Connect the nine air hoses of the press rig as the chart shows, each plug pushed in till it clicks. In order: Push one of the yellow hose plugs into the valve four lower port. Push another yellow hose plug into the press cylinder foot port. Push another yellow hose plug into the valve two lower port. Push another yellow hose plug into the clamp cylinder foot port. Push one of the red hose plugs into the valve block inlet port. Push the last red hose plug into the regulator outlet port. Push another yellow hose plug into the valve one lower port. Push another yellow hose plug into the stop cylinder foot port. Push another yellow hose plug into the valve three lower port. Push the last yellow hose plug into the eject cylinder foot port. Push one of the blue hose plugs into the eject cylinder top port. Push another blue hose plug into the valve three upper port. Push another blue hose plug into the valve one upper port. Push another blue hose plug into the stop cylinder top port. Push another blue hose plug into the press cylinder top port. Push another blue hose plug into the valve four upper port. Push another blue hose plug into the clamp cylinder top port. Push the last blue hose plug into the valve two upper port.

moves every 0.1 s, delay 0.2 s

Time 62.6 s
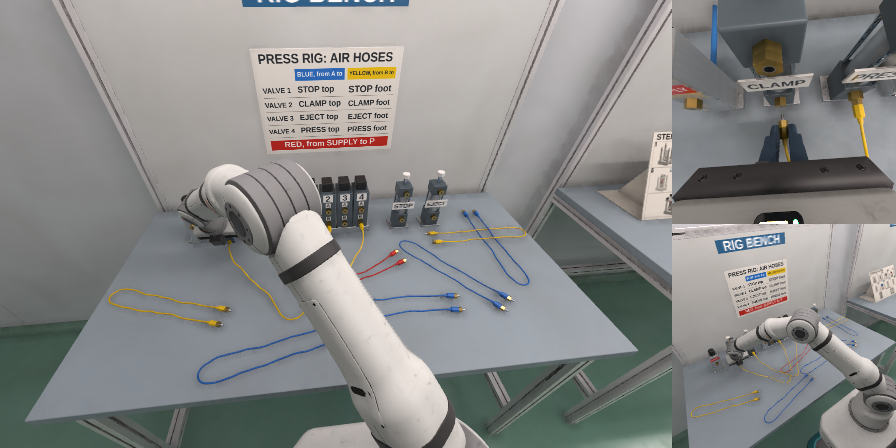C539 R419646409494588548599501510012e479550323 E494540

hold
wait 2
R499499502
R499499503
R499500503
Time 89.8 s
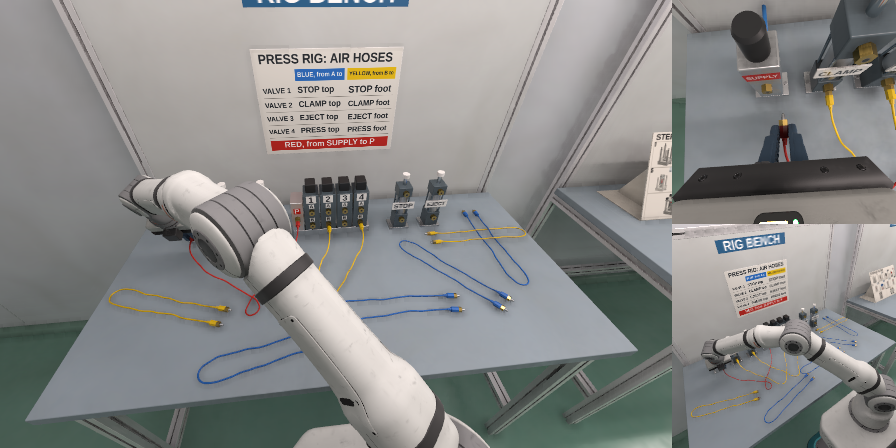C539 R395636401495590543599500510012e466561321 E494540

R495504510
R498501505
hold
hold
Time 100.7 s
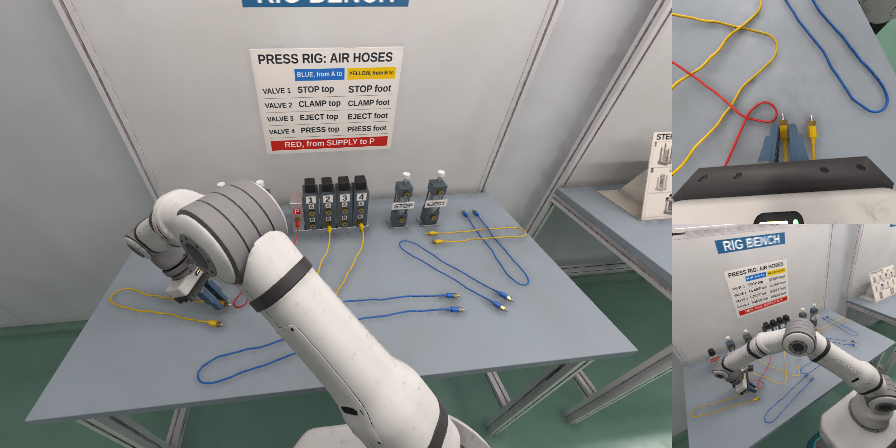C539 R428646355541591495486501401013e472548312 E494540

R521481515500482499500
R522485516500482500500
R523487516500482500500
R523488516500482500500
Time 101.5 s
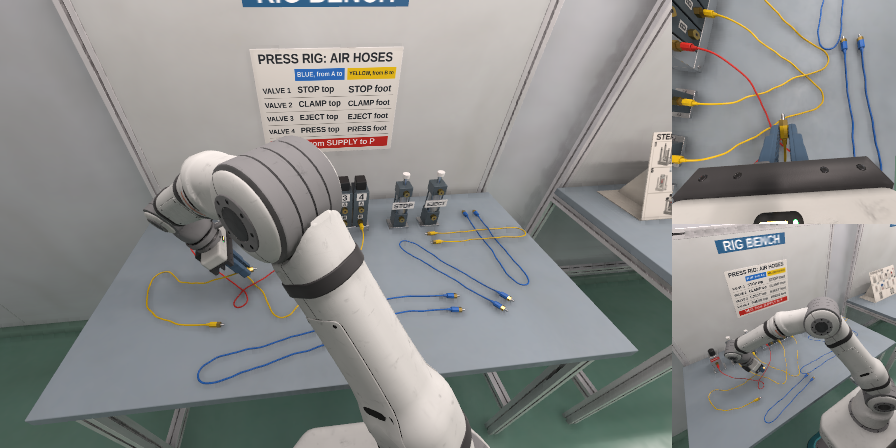C539 R447631368538591516538501407013e488534307 E494540

R521496516500482499500
R521497517500482499500
R523499517500482500500
R524499516500482500500
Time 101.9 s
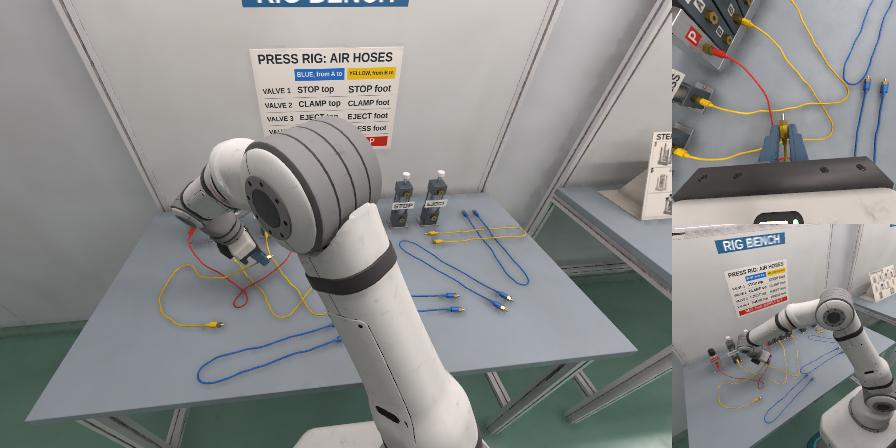C539 R456629375533591526562501421013e496530305 E494540

R523500516500482500500
R521501516500482500500
R521501517501482500500
R521501517501482500500
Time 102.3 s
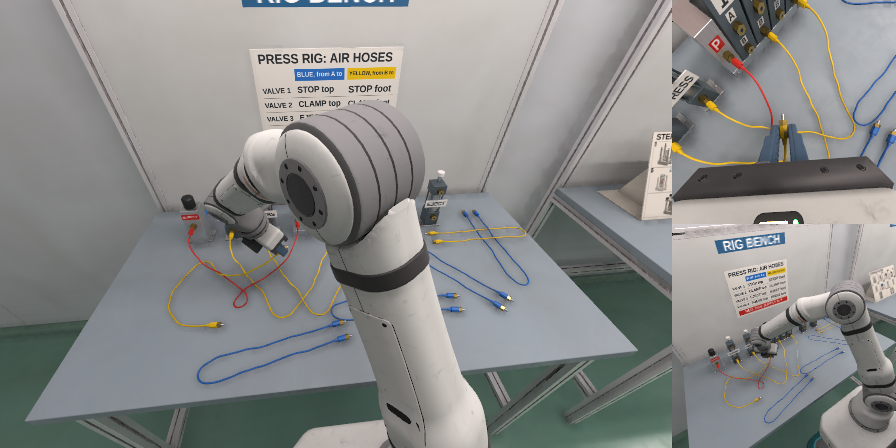C539 R467630383524591534581501441013e504526303 E494540

R520501518500483500500
R518502521500483500500
R516504522500482500500
R514506522500482500500
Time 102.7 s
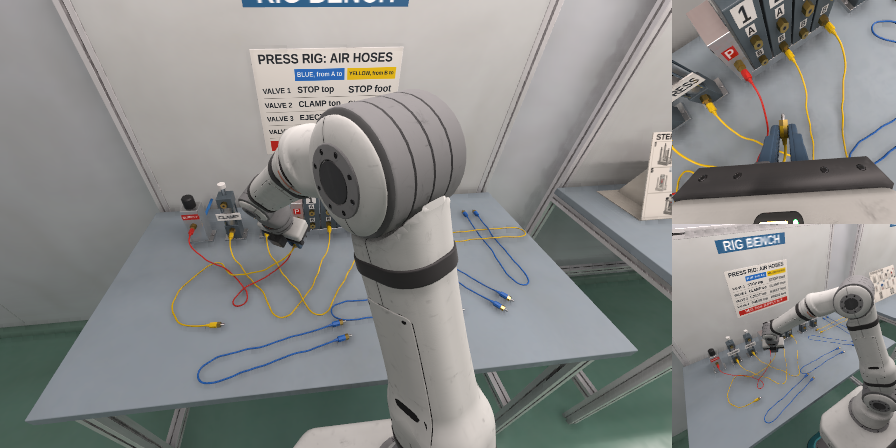C539 R475630391514591540593501464013e510525304 E494540

R511509523500482500500
R508513524500482500500
R506521525500483500500
R504528526500485500500
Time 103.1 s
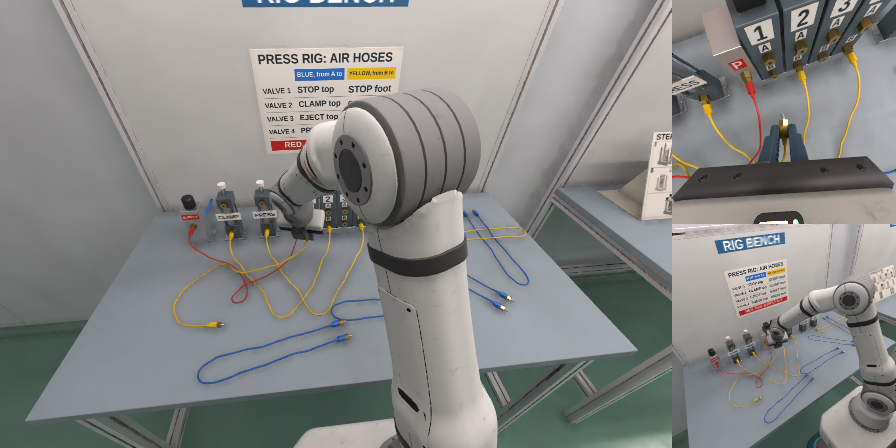C539 R481634401503591542600501491013e512527310 E494540

R502525525500490500500
R500516523500495500500
R499508517
R498505512
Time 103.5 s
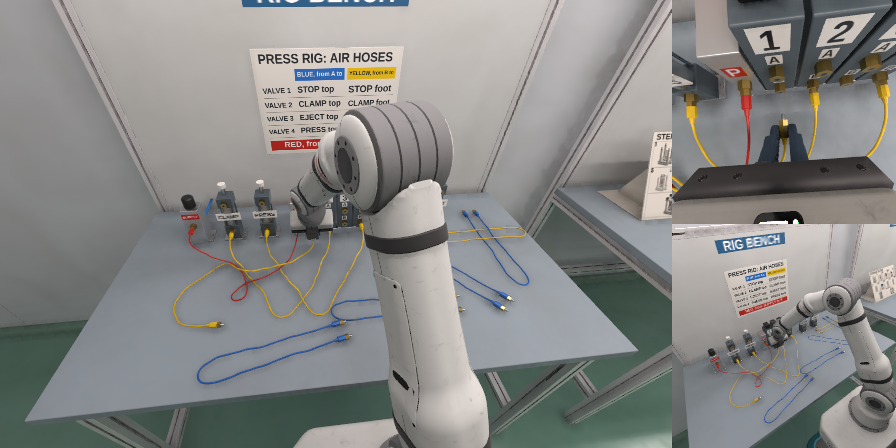C539 R482644412495591541600501510013e511533321 E494540

R499502506
hold
hold
hold
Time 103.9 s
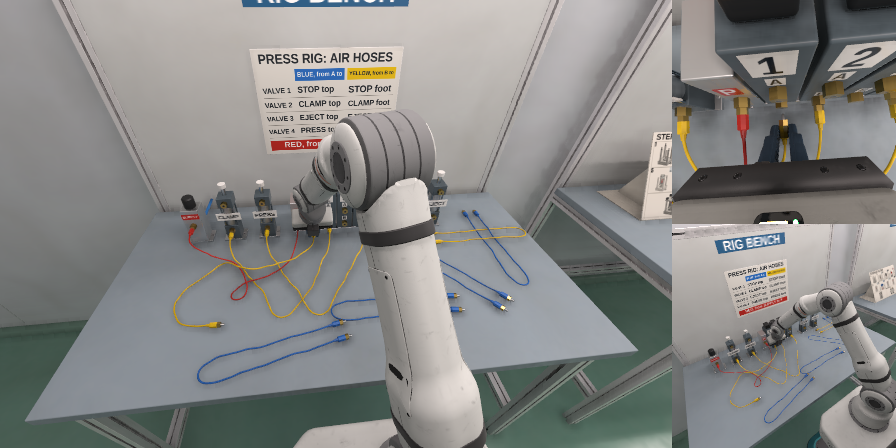C539 R482646416495591541599501510013e511535324 E494540

hold
R499498501
R499498503501500500500
R500499504
R500500503
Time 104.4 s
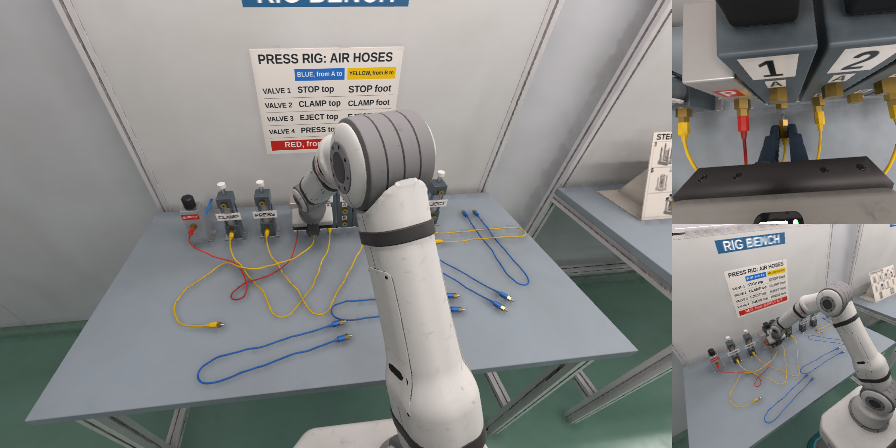C539 R482645417495591542599501510013e511535324 E494540

R500499503
R499499504
R499499505
R500499505
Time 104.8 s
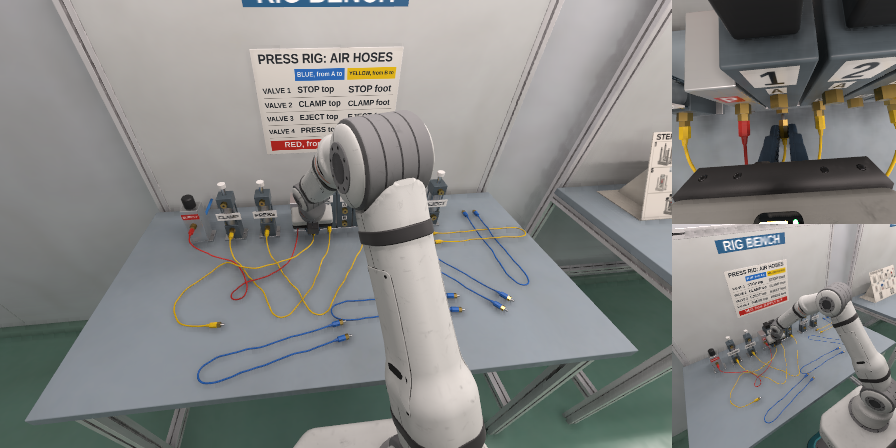C539 R481645418495591542599501510013e511535325 E494540

R500500504
hold
R500500503
hold
hold
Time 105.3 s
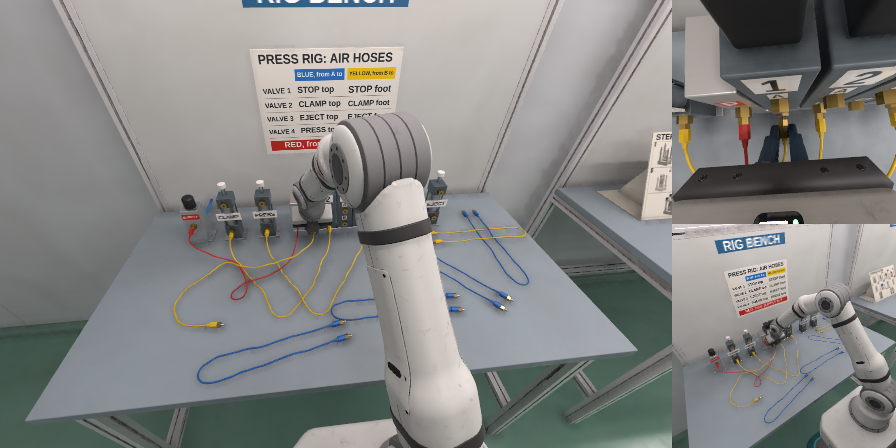C539 R481645419495591541599501510013e510536326 E494540

R500500505
R500500507
R500500508
R500500508
R500499507
R500499507
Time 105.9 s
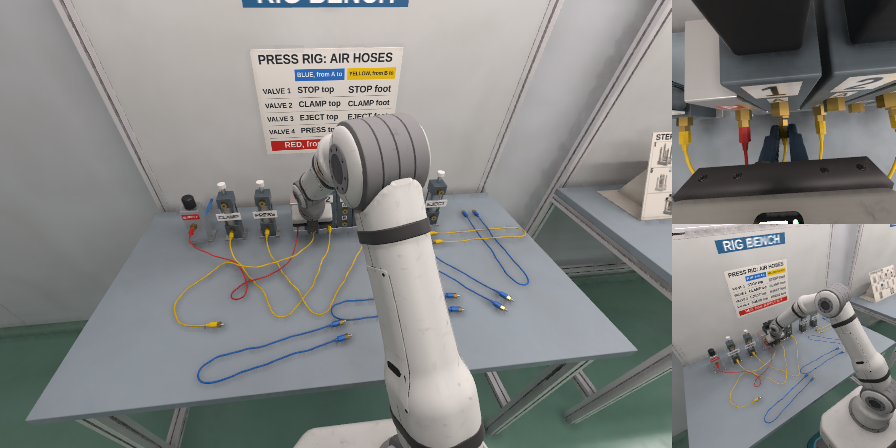C539 R481645420495591541599501510013e510537327 E494540

hold
hold
hold
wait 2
R500500505
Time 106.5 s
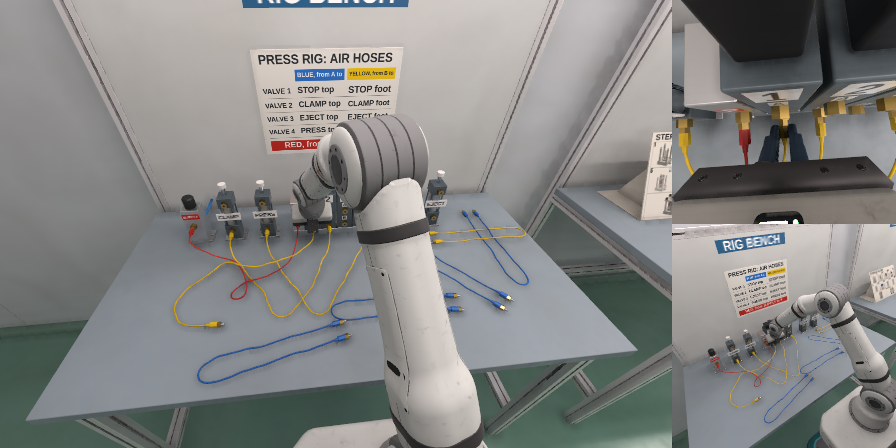C539 R481645421495591540599501510013e510537327 E494540

R501500503
R501501501
R501501500
R501500499
R501500498
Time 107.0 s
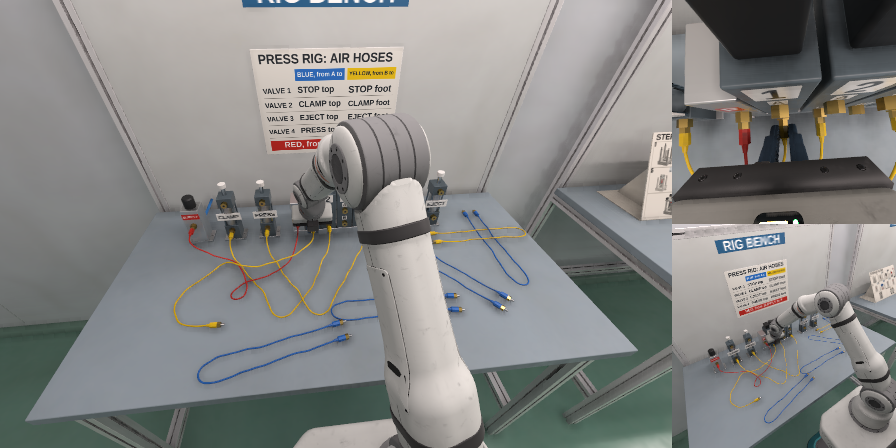C539 R481645420495591542599501510013e510536326 E494540

hold
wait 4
R501500500
R501501501499500500515
hold
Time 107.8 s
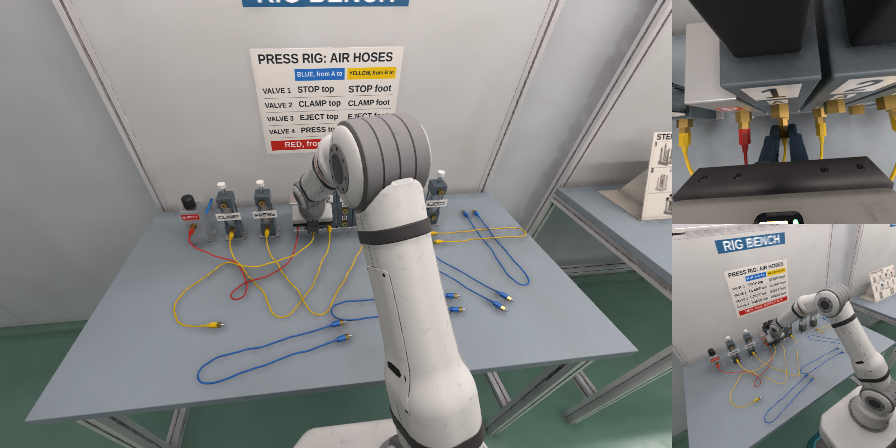C539 R481645420495591542599501510013e510536326 E494540

hold
hold
hold
R500499500
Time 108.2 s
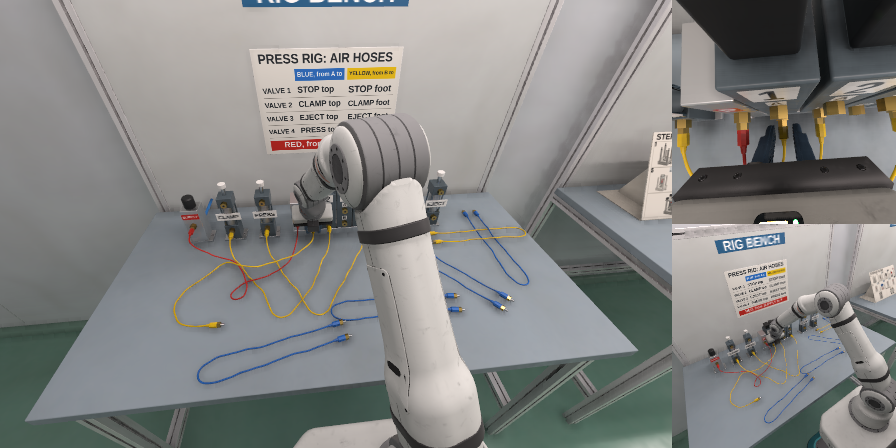C539 R482646421495591541599501510028e510537326 E494540

hold
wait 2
R500492495
R500482488500501500500
R498472478500503500500
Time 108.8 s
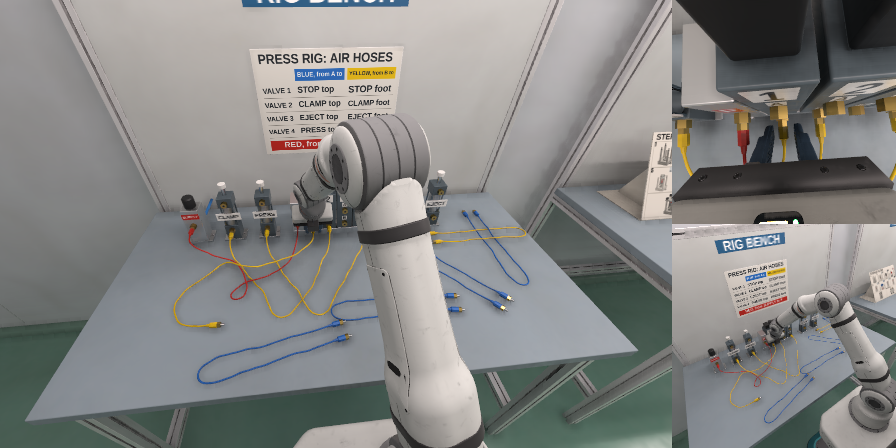C539 R482645420495591541599501510028e511536325 E494540

R494466470500506500500
R487468467500511500500
R481475469500515500500
R477483473500517500500
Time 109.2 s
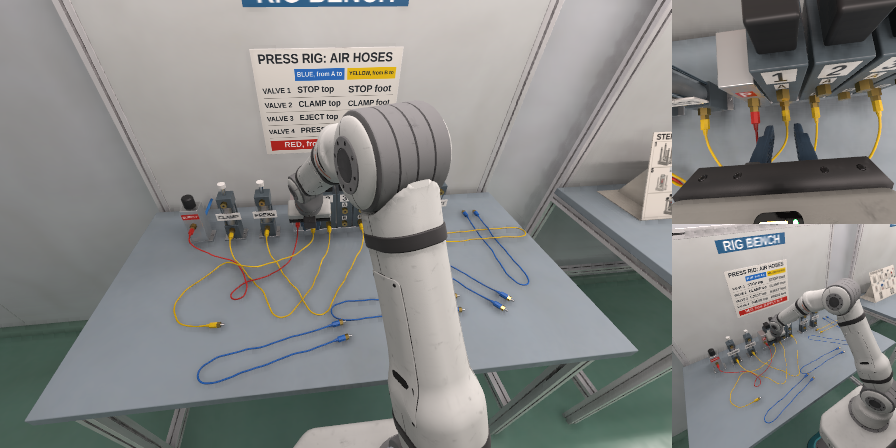C539 R480635412496591542600501506028e512530316 E494540

R477487474500518500500
R478493474500519500500
R480498473499519500500
R480503473499518500500
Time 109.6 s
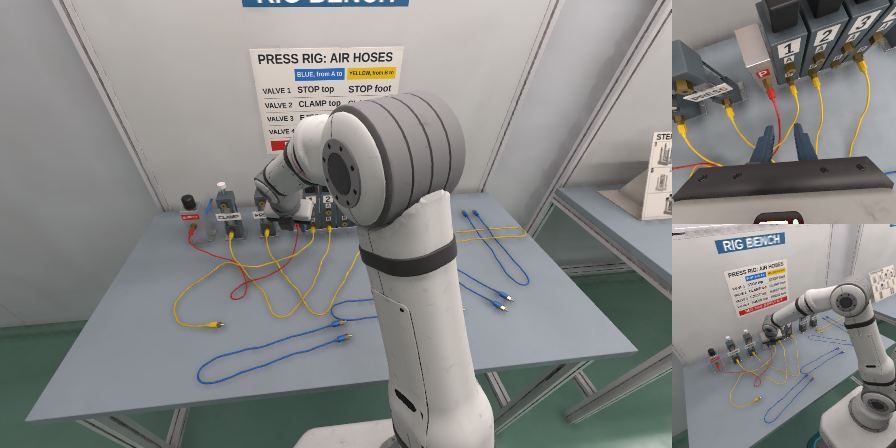C539 R470626398508590542598502478028e508526306 E494540

R481504472500518500500
R481505473500518500500
R481504475500518500500
R480504476499518500500
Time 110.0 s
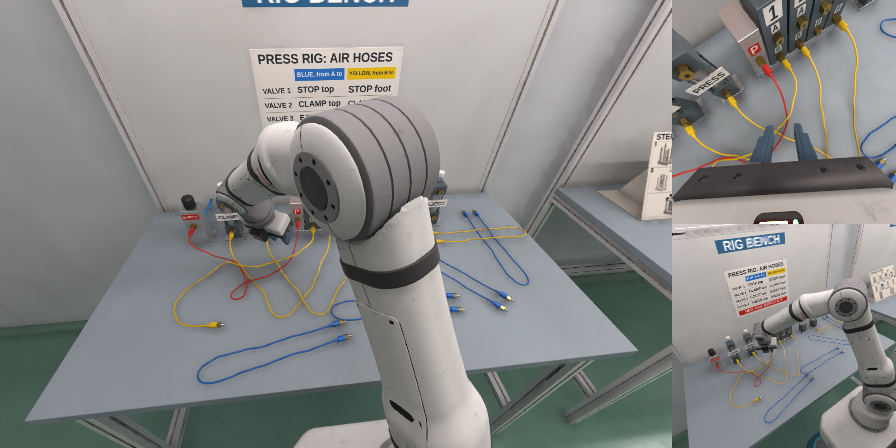C539 R462627386519591538588501452028e502527303 E494540

R480505476499518500500
R480507476500518500500
R480508476500518500500
R479508475500518500500
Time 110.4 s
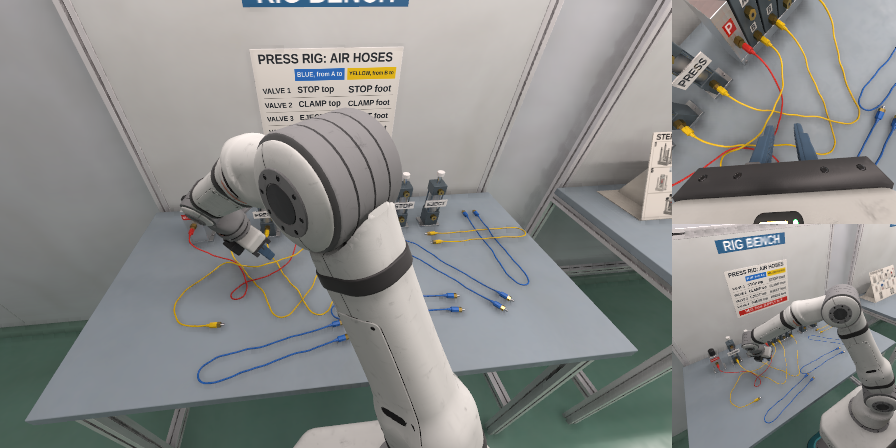C539 R453629375529591531571501430028e494530303 E494540

R479508474500518500500
R478509474500518501500
R477511475499517501500
R476514475499518500500
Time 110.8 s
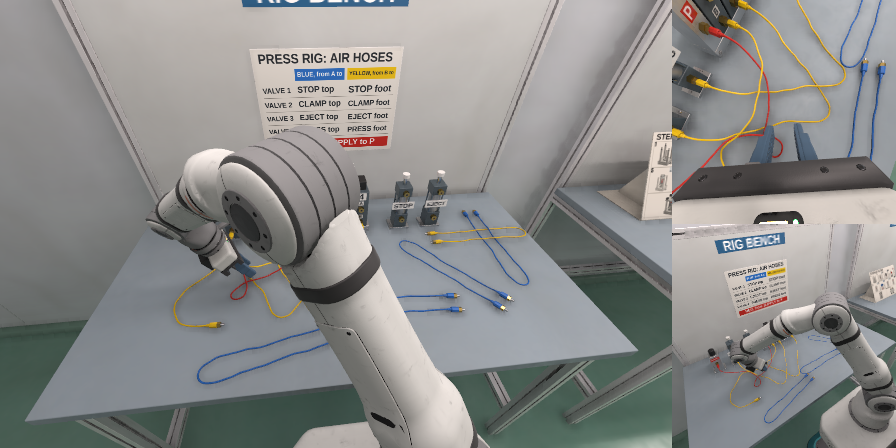C539 R443632364536590522550501413028e486534303 E494540

R475517475500518500500
R474520475500518500500
R473521476500517500500
R477521479500515500500
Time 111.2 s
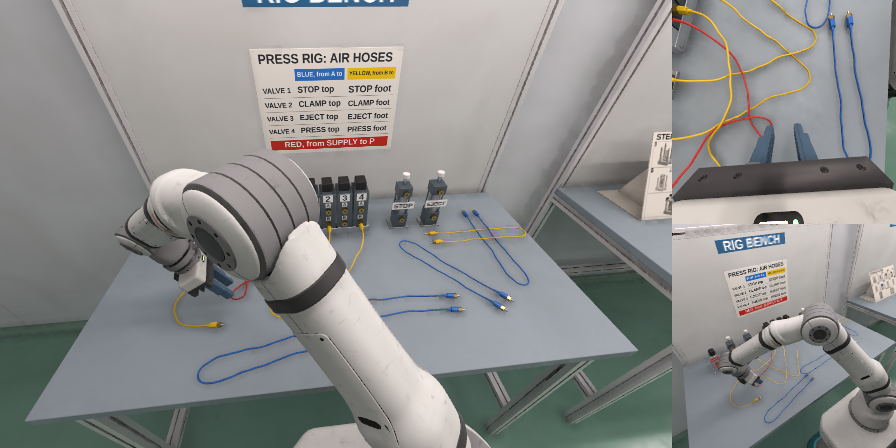C539 R433639353541591512525501403028e476541304 E494540

R483519483500512500500
R489513488499508501500
R491508493499505501500
R495503497
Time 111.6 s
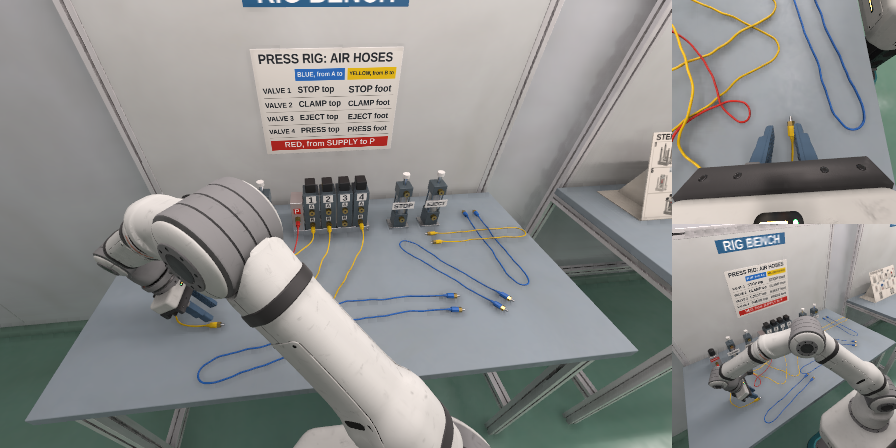C539 R423647344543590503504501400028e468548305 E494540

R498501499500501500500
hold
hold
hold
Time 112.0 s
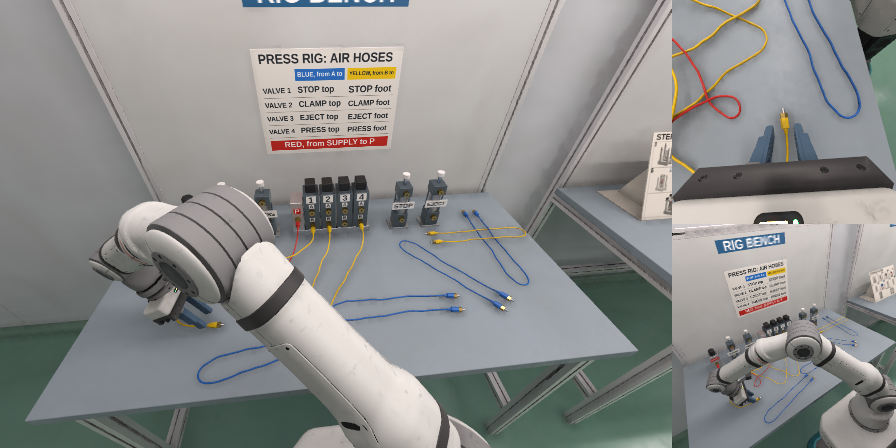C539 R422649343542591501501501400028e467549305 E494540

R502502500500499500500
R503505500
R504509499500498500500
R505512499500498500500
R504512500500498500500
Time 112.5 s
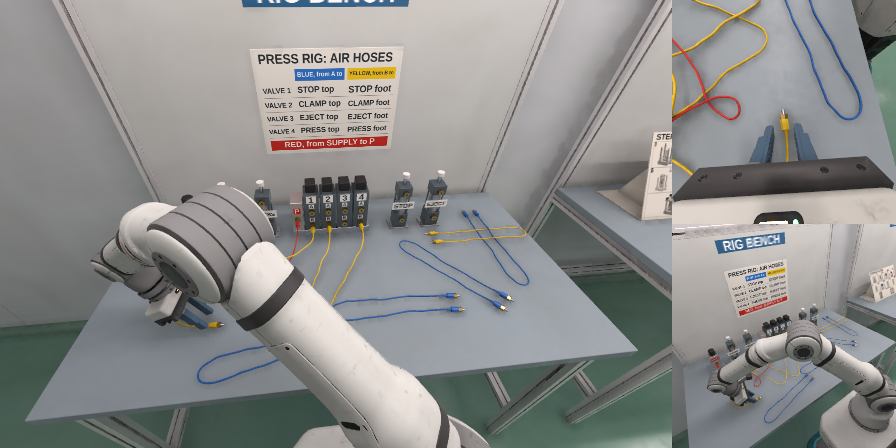C539 R422650343542591502502501400028e467549305 E494540

R503510501500498500500
R503506501
R502503501500499500500
R501501500
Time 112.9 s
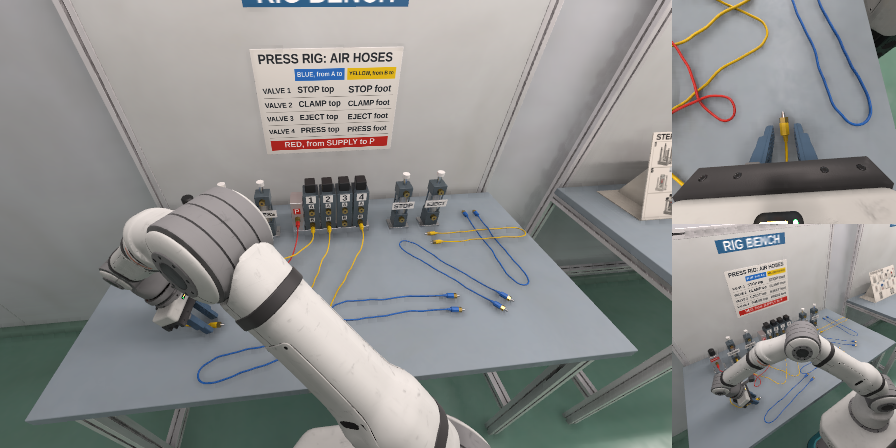C539 R424655343542591503505501400028e467550306 E494540

hold
hold
R500501500500500500472
hold
hold
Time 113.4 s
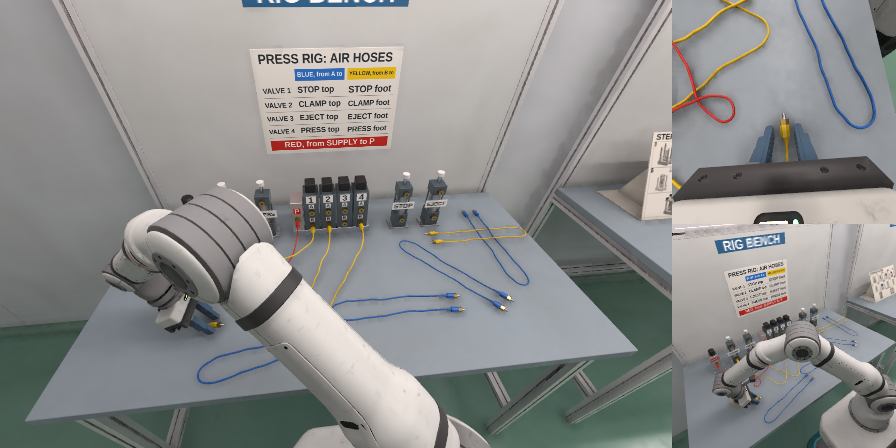C539 R424656343542591503505501400028e467550306 E494540

hold
hold
hold
hold
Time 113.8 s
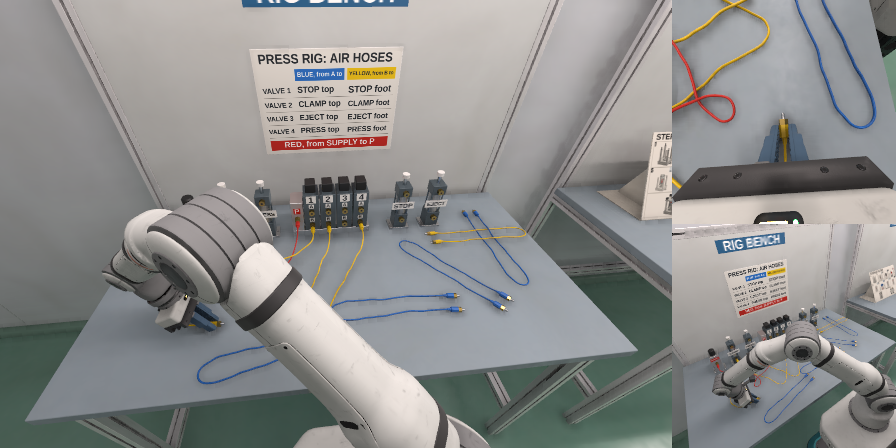C539 R424656343542591503505501400012e467550306 E494540

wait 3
R501492501500499500500
R502481502500498500500
R503466503500497501500
R505457505500495500500
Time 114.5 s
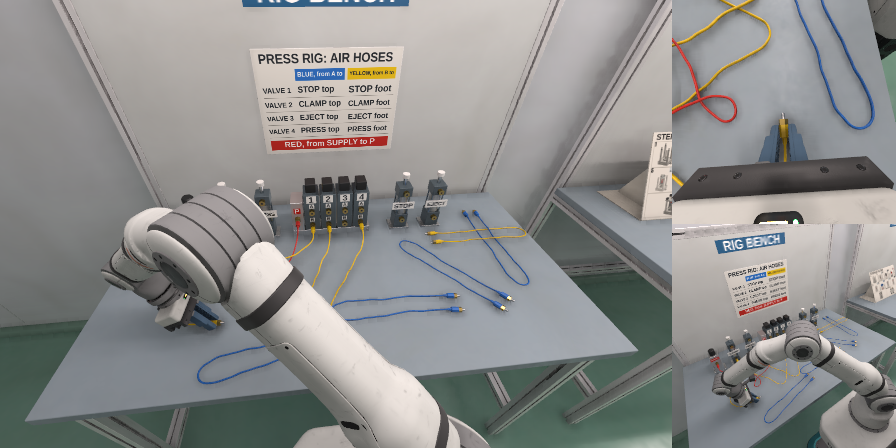C539 R425652344542591504507501400012e468548305 E494540

R510453508500492500500
R516454511500490500500
R522458513500489499500
R525462514500488499500
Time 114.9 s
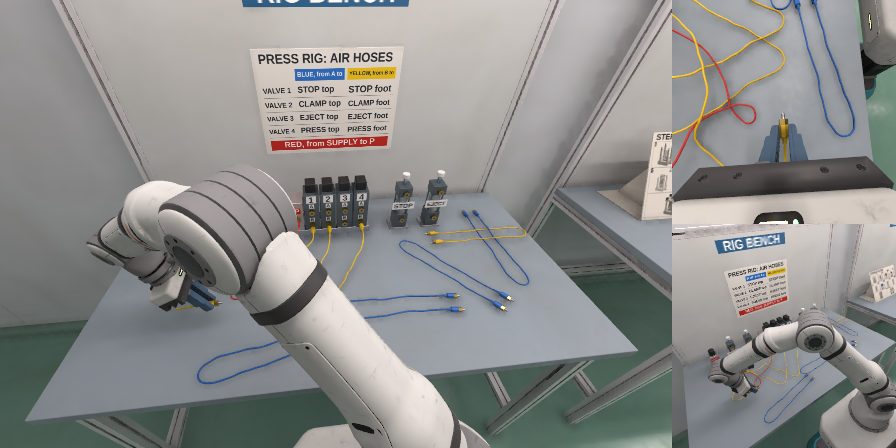C539 R429633347541591508518501402012e477539301 E494540

R529465514500488499500
R532467515500488500500
R534471516500486500500
R536476516500486500500
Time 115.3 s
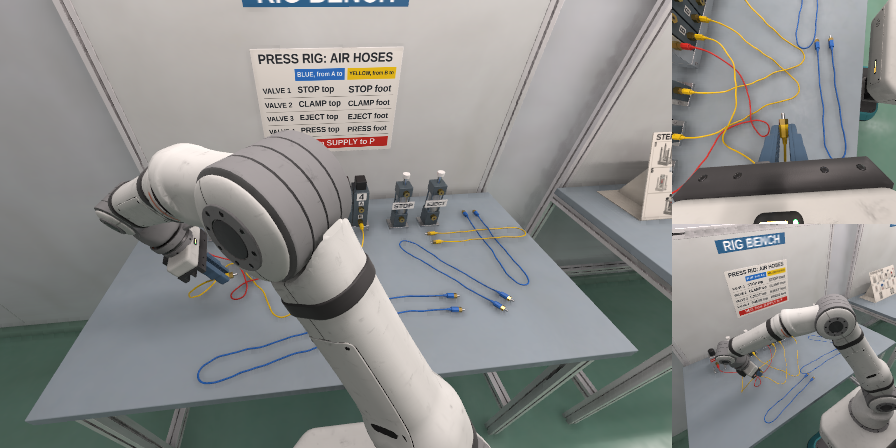C539 R441617353539591516536501407012e490530297 E494540

R538482516501485500500
R539488517501485499500
R541492518500485499500
R543494518500485500500
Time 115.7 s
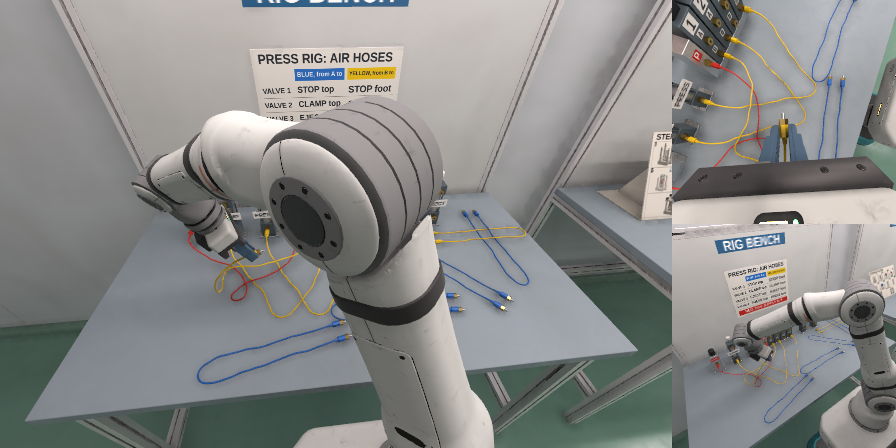C539 R458609361534591524556501417012e504523292 E494540

R546494517500485500500
R546495515500486500500
R546496515500486500500
R546497515501487499500
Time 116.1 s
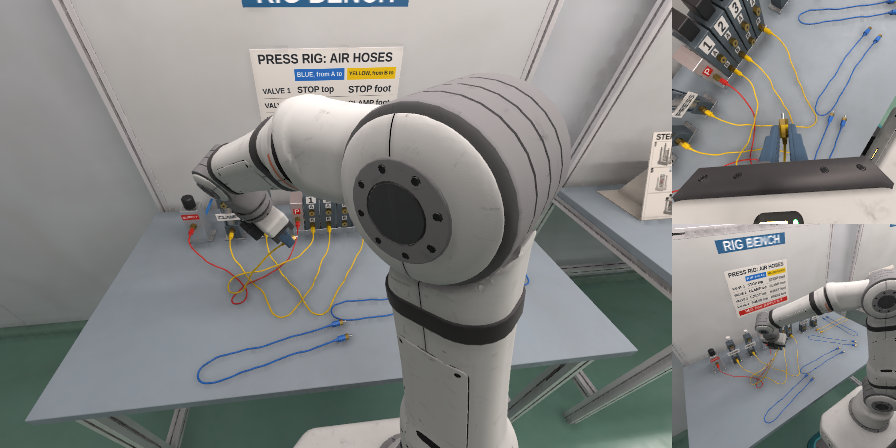C539 R477607368528591531573501431012e517518286 E494540

R544499515501487499500
R543501516500487500500
R544500516500487500500
R546498517500487500500
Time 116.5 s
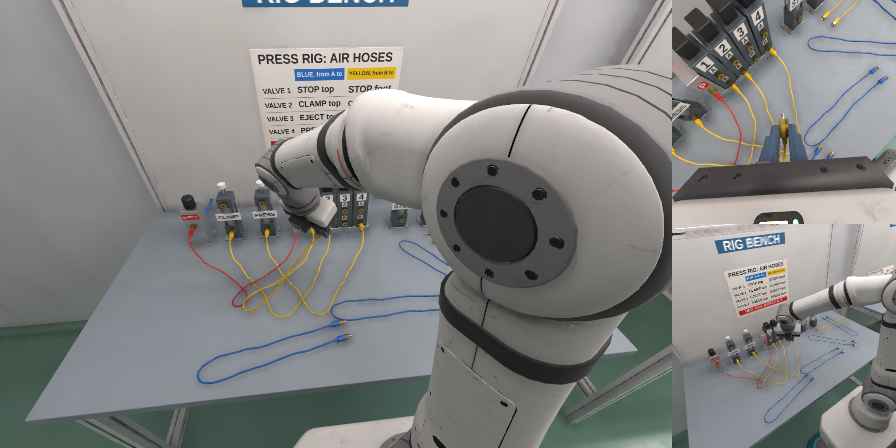C539 R497607375521591536585501447012e526517280 E494540

R545499519500487499500
R543502522500487499500
R541507522500487500500
R541510521501488500500
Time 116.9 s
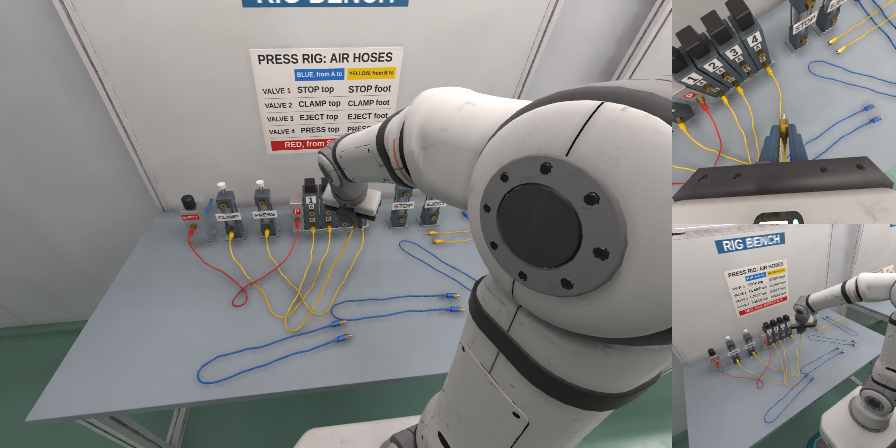C539 R517607384513591539594501466012e530516278 E494540

R539515521501489499500
R537520522500489499500
R535524522500489500500
R534527521500489500500
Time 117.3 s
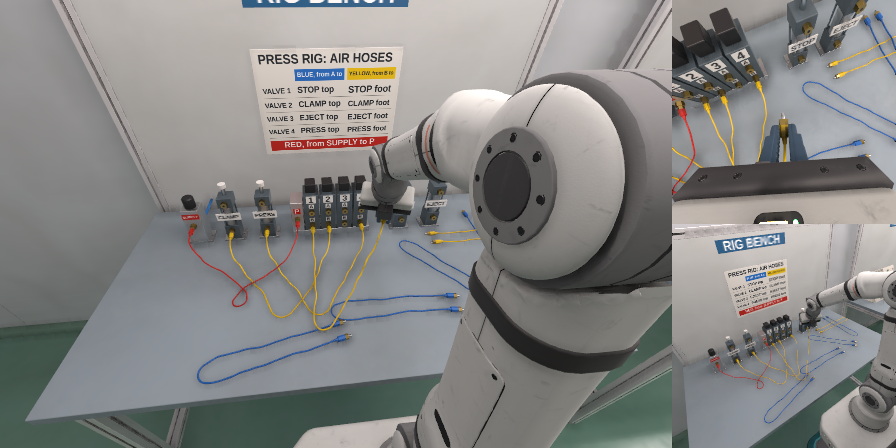C539 R534613393506591541598501483012e532517286 E494540

R531527521500490500500
R529528524501491499500
R524530525501491499500
R519533526501491500500
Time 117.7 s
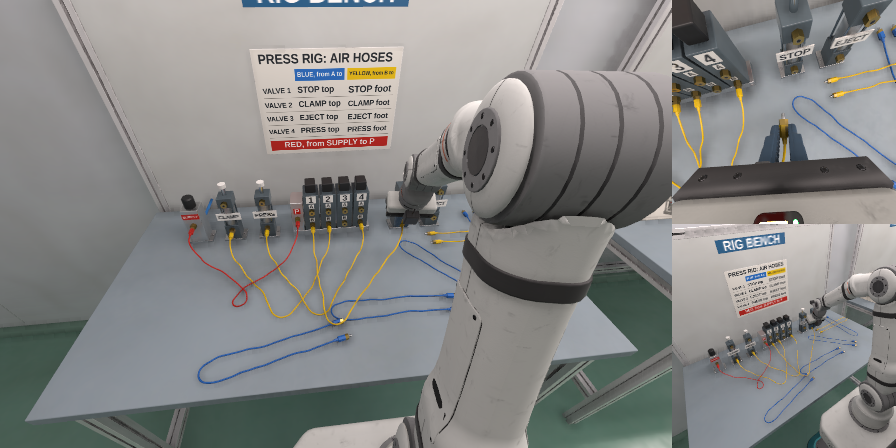C539 R548625403500591542600501498012e536521300 E494540

R514535527501493500500
R511535527501495500500
R506527525501497500500
R502517522501498500500
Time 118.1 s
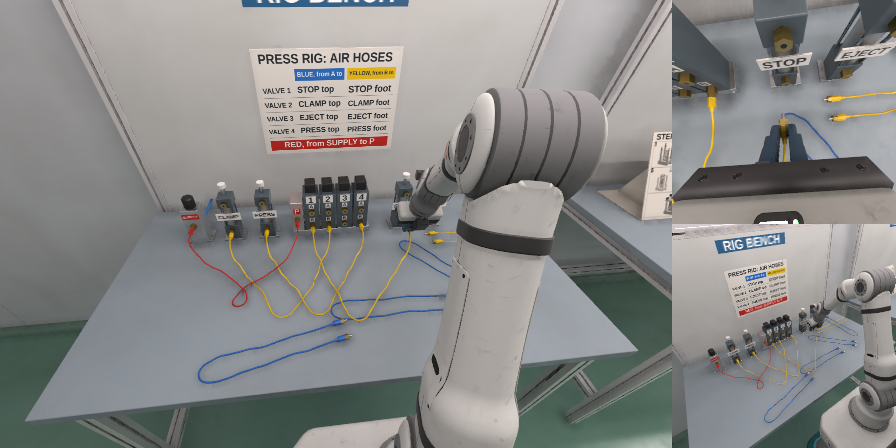C539 R554640414495590542600501509012e542529318 E494540

R500508517
R499504513
R499502507
hold
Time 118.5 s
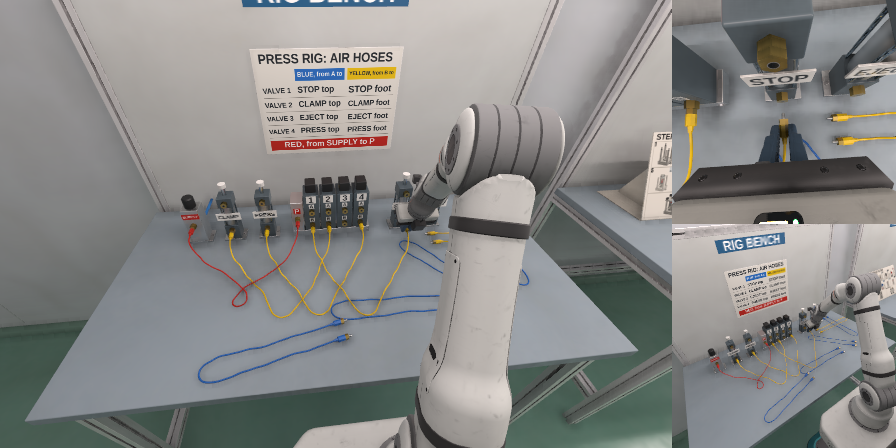C539 R555645422494590543599501510012e543534326 E494540

hold
hold
hold
R500500503
R500501505
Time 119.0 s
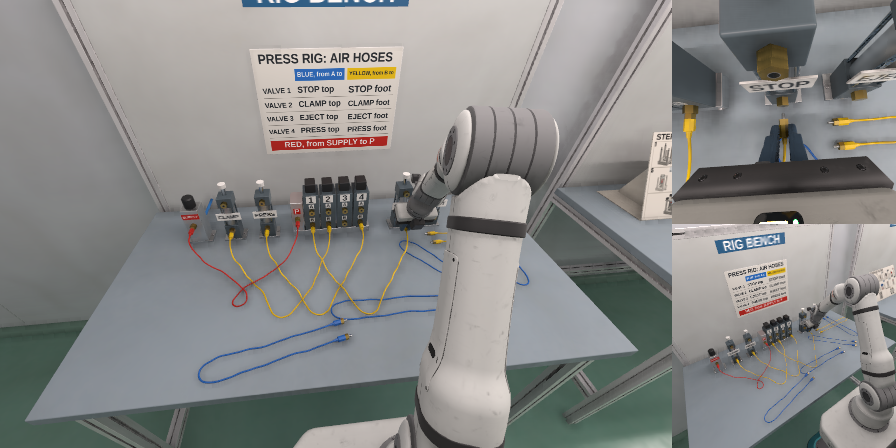C539 R555645423494590543599501510012e543534326 E494540

R500501505
R500500504
R500499504
R501499504
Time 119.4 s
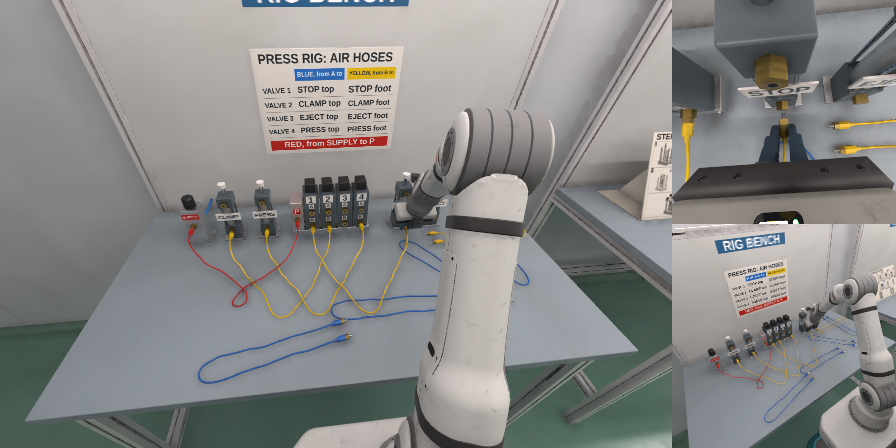C539 R555646425494590543599501510012e543535328 E494540

R501500504
R501501505
R501501504
hold
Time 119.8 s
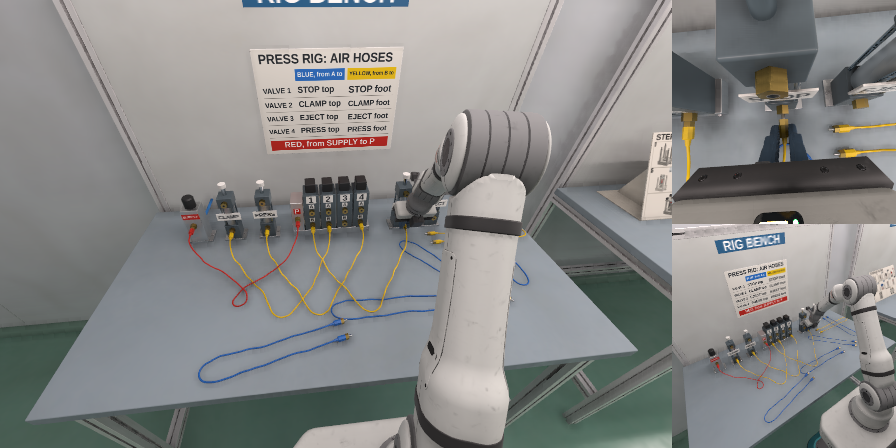C539 R555645426494590543599501511012e543536329 E494540

R501501503
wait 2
R500501505
R499501507
R499501508
R500501509
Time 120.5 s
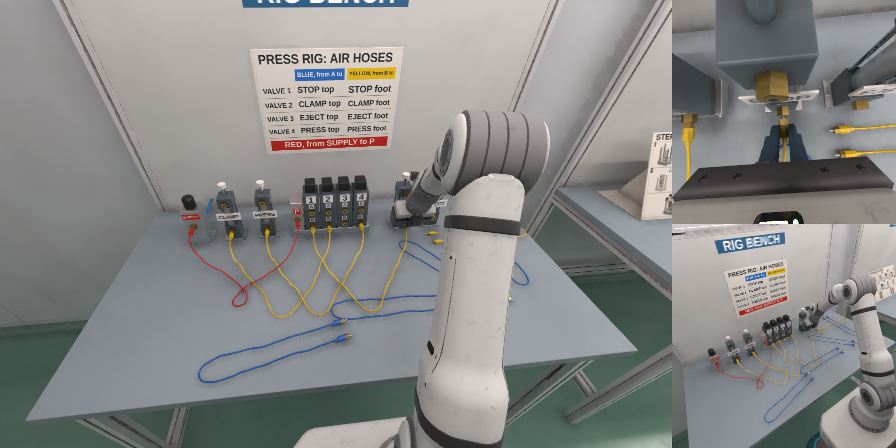C539 R555645427494590543599501510012e543536329 E494540

R500501508
R500501509
hold
hold
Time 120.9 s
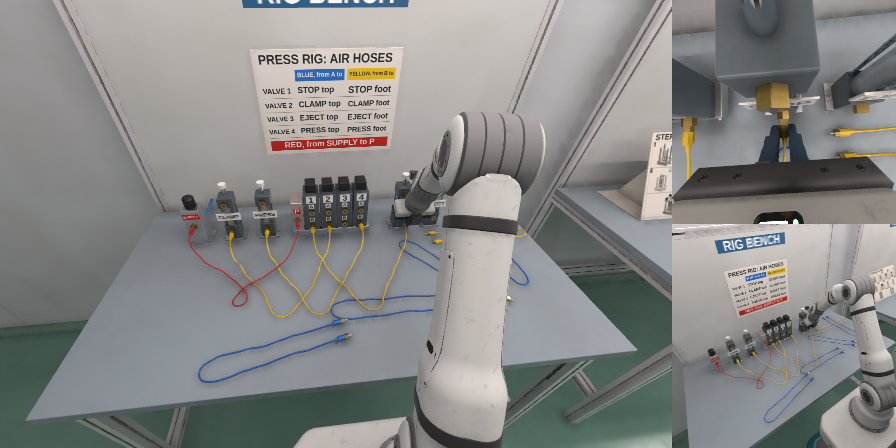C539 R555645428494591542599501511012e543537331 E494540

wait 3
R500502506
R501502503
R501502500
R501501499
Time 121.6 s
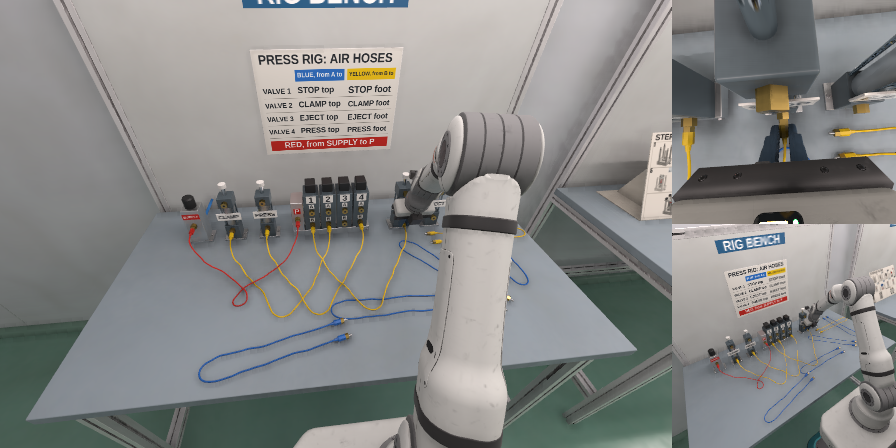C539 R555645428494591542599501511012e543537330 E494540

R501501498
hold
hold
hold
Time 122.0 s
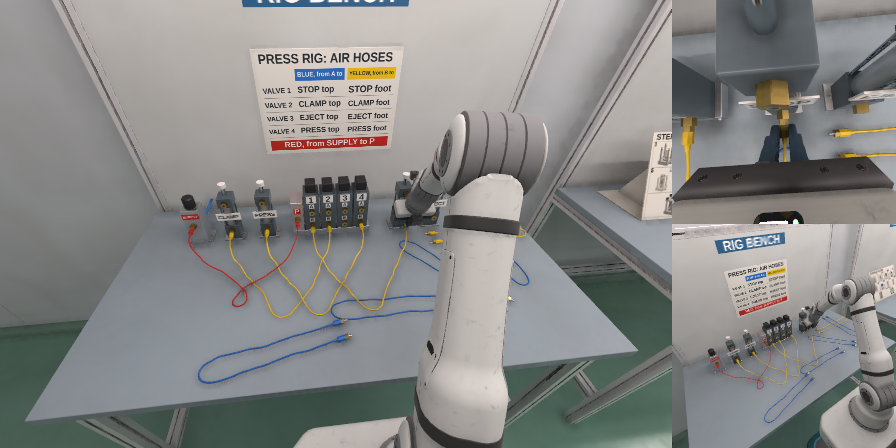C539 R555645428494590544599501511012e543536329 E494540

hold
hold
hold
R501501499
R500500500499501500516
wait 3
R500500500
